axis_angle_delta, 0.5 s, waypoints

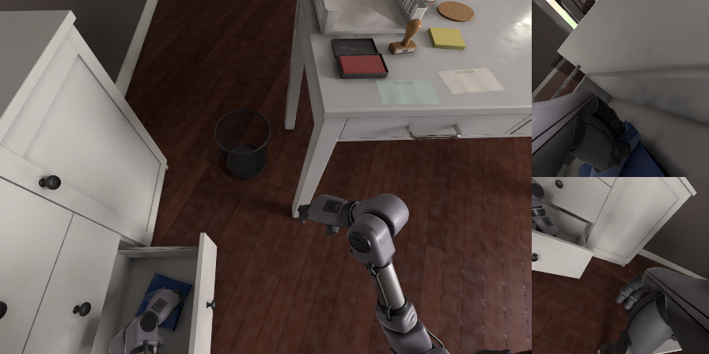R 355 -223 487, 0 0 -100, 76 64 0, 60, tips 15 9 125, 24 84 125, 5 84 125, -11 40 66, -27 37 60. L 331 284 169, 6 7 -100, -66 75 1, 1, tips 16 -40 123, 21 -57 125, 5 -55 124, -12 -43 56, -28 -40 51. Base. Head -20 62. Camera 220 -22 1144, 44 -16 -88, -34 -94 0

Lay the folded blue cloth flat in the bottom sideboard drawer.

right position: 0.0 0.0 0.0; gripper: 6.0; thumb: 0.0 0.0 0.0; index: 0.0 0.1 0.0; middle: 0.0 0.1 -0.1; ring: 0.0 0.0 0.0; little: 0.0 0.0 0.0
left position: -3.1 1.5 -0.5; rotation: 0.59 0.20 -0.78 13.6; gripper: 0.0; thumb: 0.1 -1.1 -0.4; index: -0.1 0.8 -0.3; middle: 0.0 0.5 -0.2; ring: 0.0 0.0 0.0; little: 0.0 0.0 0.0
base: 0.0 0.0 0.0
